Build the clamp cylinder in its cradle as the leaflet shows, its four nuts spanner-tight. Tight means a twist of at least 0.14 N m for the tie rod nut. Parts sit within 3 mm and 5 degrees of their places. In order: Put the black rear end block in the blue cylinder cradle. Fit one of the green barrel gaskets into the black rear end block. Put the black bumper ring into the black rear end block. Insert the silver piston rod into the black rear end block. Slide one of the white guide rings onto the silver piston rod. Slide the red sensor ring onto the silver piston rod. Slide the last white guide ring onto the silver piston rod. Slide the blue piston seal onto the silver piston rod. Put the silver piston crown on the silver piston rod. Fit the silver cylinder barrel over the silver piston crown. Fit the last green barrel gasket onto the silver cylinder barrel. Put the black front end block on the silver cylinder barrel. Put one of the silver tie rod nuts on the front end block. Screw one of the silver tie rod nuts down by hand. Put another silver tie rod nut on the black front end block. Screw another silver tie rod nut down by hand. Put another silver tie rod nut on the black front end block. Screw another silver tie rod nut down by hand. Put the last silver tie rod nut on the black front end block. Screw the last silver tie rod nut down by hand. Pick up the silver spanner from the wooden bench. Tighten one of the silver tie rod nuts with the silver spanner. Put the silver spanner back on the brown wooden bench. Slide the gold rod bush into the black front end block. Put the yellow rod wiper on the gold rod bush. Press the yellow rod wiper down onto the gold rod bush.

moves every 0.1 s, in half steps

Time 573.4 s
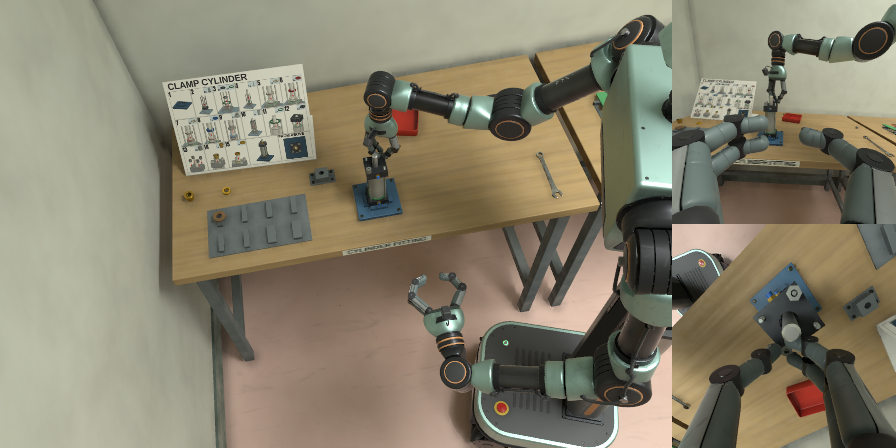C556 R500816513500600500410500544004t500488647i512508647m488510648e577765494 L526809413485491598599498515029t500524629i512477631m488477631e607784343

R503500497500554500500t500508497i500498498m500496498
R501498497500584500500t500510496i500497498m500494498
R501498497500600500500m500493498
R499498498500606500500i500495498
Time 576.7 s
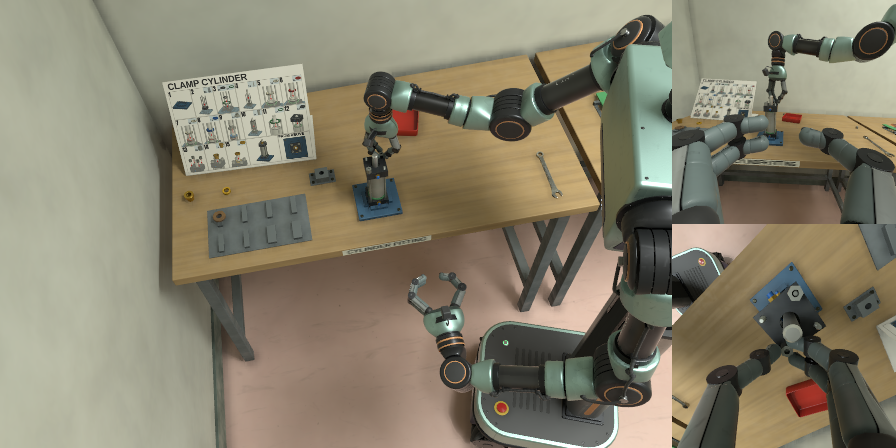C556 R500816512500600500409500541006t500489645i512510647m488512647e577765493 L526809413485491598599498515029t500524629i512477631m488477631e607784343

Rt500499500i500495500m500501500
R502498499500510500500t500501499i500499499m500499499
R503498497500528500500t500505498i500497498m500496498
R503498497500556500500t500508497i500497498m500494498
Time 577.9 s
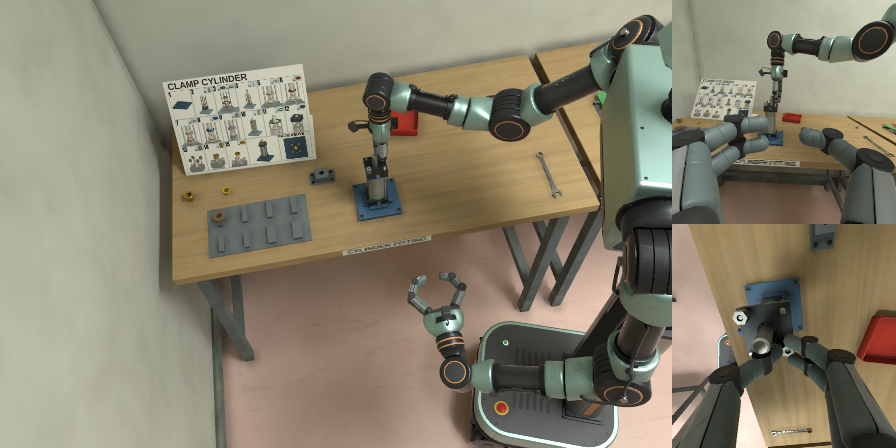C556 R499817512499600500490500600003t500490645i512508646m488511647e577765493 L526809413485491598599498515029t500524629i512477631m488477631e608784343

R504498501500500500500t500497500i500503500m500503500
Rt500496500i500504500m500504500
Rt500497500
Rm500501500
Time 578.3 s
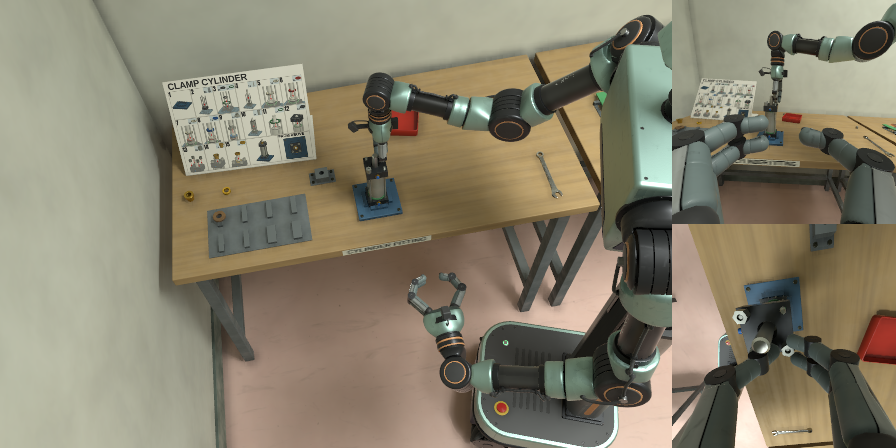C556 R499817512499600500490500600009t500487645i512511646m488515647e577765493 L526809413485491598599498515029t500524629i512477631m488477631e608784343

Ri500503501
R504496501500490500500
R503496501500474500500
R504498501500444500500i500501500
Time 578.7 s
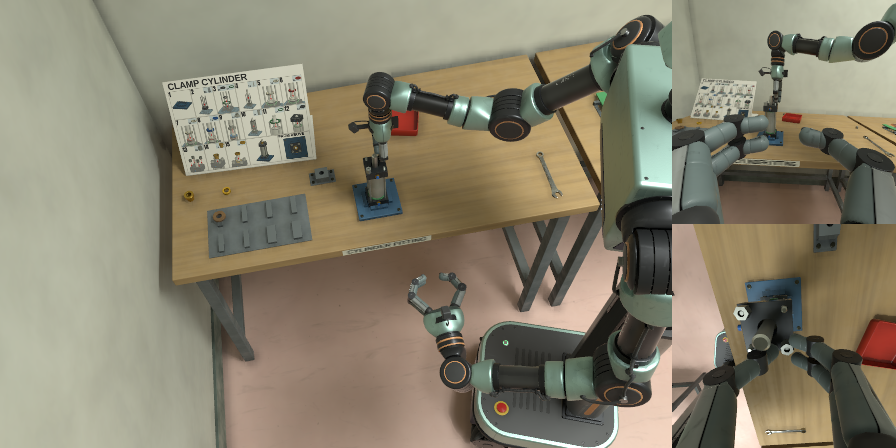C556 R499816512500600500482500598012t500486645i512514647m488515647e577765493 L526809413485491598599498515029t500524629i512477631m488477631e608784343

R504498501500416500500
R504498501500398500500
R502498499498396501500
R504498501498414501500t500499500
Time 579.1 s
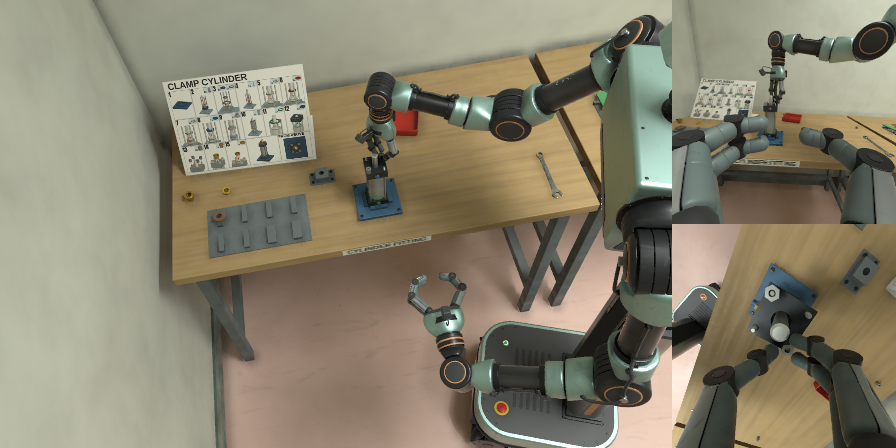C556 R500816512500600500425500566012t500486645i512514647m488515647e578765493 L526809413485491598599498515029t500524629i512477631m488477631e607784343

R504498501500440500500i500501500
R504498501500468500500
R502498499500488500500t500499500
hold
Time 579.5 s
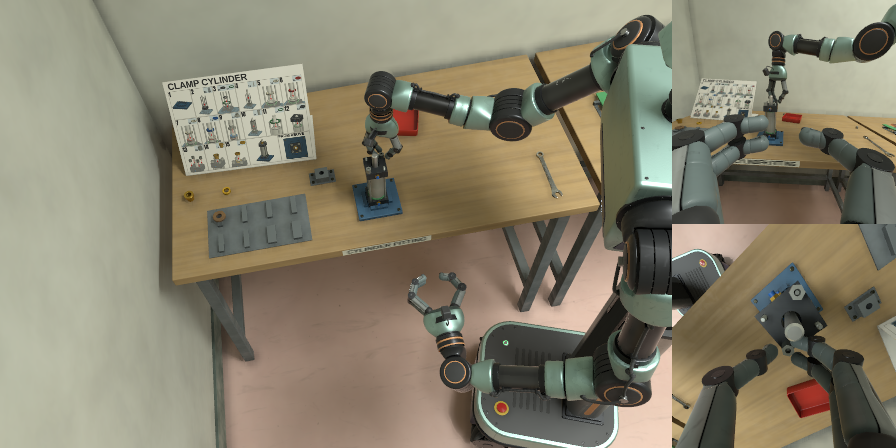C556 R501816512500600499409500541014t500485645i512515647m488515647e578765494 L526809413485491598599498515029t500524629i512477631m488477631e607784343

Rt500501500i500498500m500498500
Rt500504500i500495500m500495500
Ri500495500m500495500
Rt500504501i500494500m500495500
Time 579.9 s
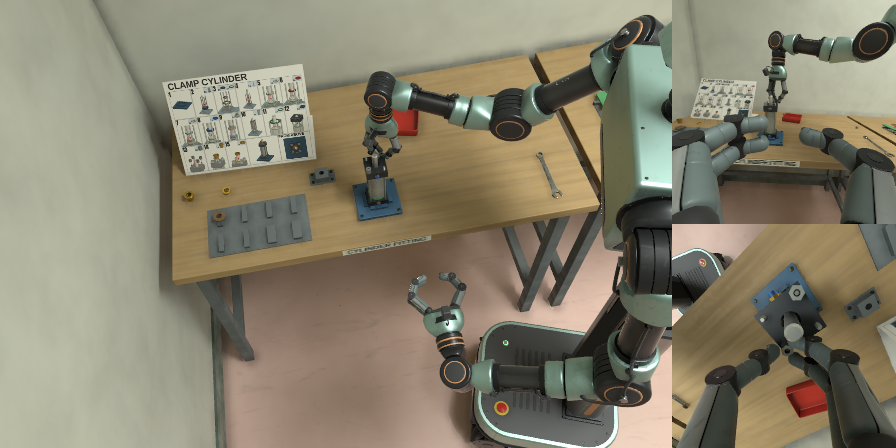C556 R501816512500600499409500541007t500488645i512512647m488512647e578765494 L526809413485491598599498515029t500524629i512477631m488477631e607784343

Rt500504501i500494500m500494500
Rt500505500i500494499m500500499
Rt500502499i500498499m500497499
Rt500505497i500496498m500495498
Rt500508496i500494497m500491497
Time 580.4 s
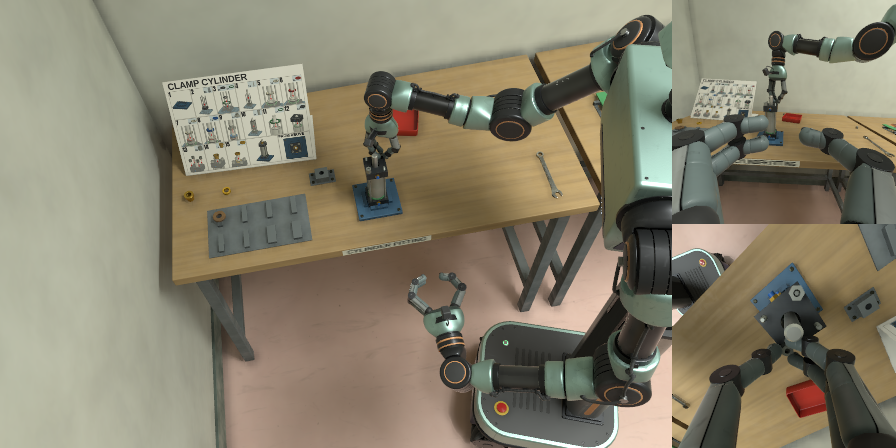C556 R501816512500600499409500541004t500489646i512509647m488511647e578765494 L526809413485491598599498515029t500524629i512477631m488477631e608784343

Rt500508496i500493497
Rt500508496i500493497m500491497
R502498499500512500500m500492497
R502498499500528500500
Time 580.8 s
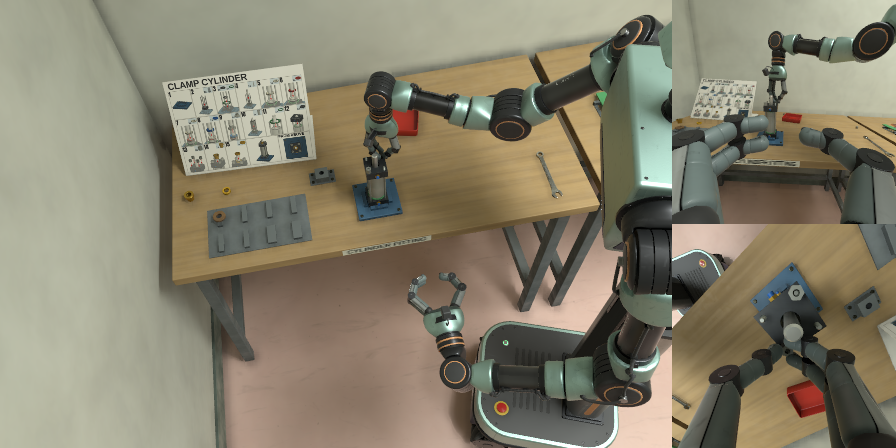C556 R501817512500600499409500542002t500490645i512508647m488509647e578765493 L526809413485491598599498515029t500524629i512477631m488477631e608784343

R501498497500554500500
R501496497500582500500
R499496498500600500500
R500498500500606500500t500507497i500495498m500493497
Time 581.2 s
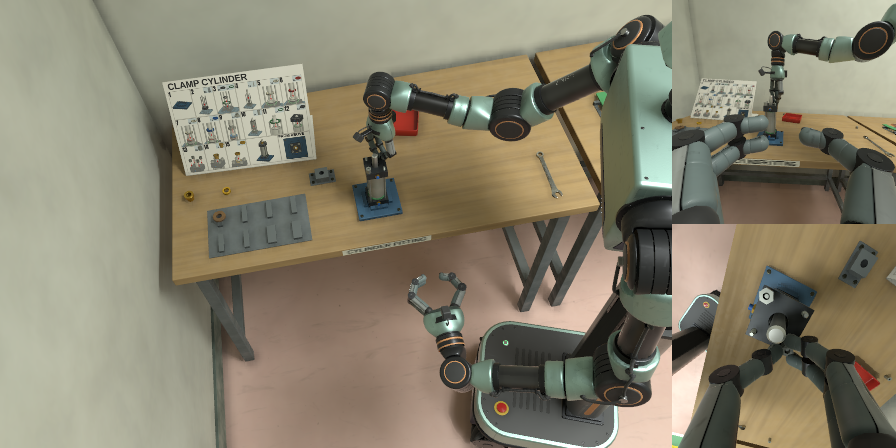C556 R500817512500600499438500578002t500490645i512508647m488509647e577765493 L526809413485491598599498515029t500524629i512477631m488477631e608784343

R500498500501586502500t500508497i500494498m500492497
R502496499501562502500
R502496499500532500500
hold
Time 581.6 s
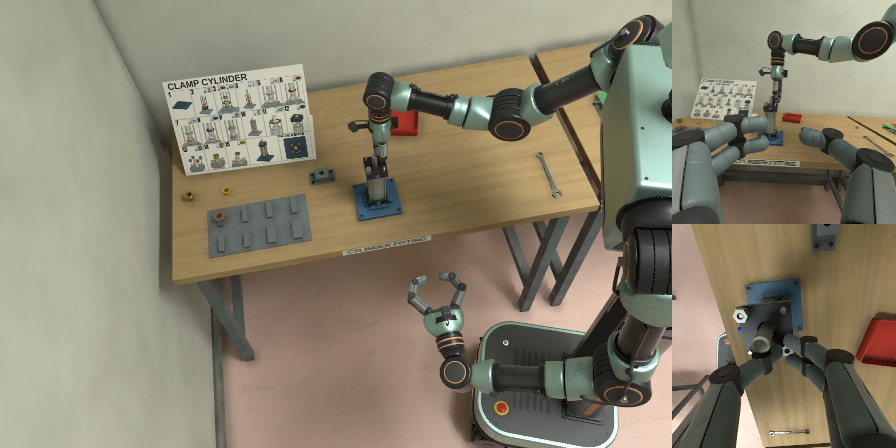C556 R499817512499600500489500599001t500490645i512508647m488509647e577765493 L526809413485491598599498515029t500524629i512477631m488477631e608784343

R504498501500502500500
hold
hold
hold
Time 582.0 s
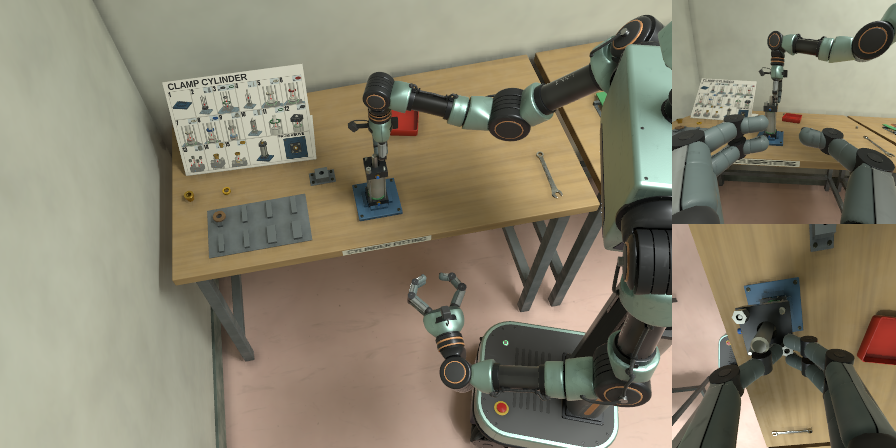C556 R499817513499600500490500600001t500490645i512508647m488509647e577765493 L526809413485491598599498515029t500524629i512477631m488477631e608784343

Ri500495498m500493497
Rt500504499i500498499m500497499
Rt500499500i500501500m500501500
Rt500498500i500502500m500502500
Rt500497500i500503500m500503500
Rt500496500i500504500m500504500
